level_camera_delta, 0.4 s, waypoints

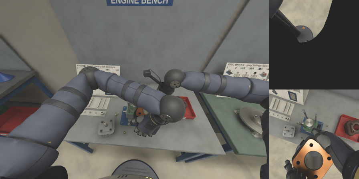R 58 415 246, -45 72 -54, 9 63 77, 0, tips 64 96 80, 23 80 104, 5 84 111, -13 79 106, -32 68 90. L 42 413 211, 2 71 71, 45 -64 62, 0, tips 65 -95 80, 23 -80 105, 4 -84 111, -13 -79 106, -32 -68 90. Base. Head 5 46. Camera 701, 0 72 70, 100 0 0

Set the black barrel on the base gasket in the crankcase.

R460456551502485497500t499500501i500493497m500500500r500498500l501495497 L467457551499483498500t500500500i500507497m500500500r501502500l501505498 B500500500
